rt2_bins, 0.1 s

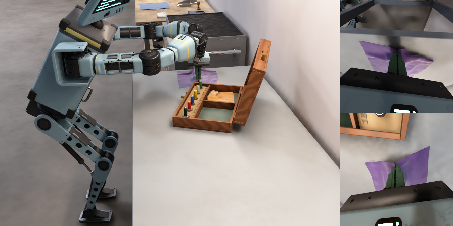R 643 -39 51, 0 9 -100, -100 -4 0, 2. L 639 163 31, -5 -39 -92, 99 -12 0, 2. Base. Camera 520 -1849 794, -2 88 -47, 100 0 -4

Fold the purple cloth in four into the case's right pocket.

0 127 128 132 128 127 128 255 128 129 131 128 128 136 255 128 128 128
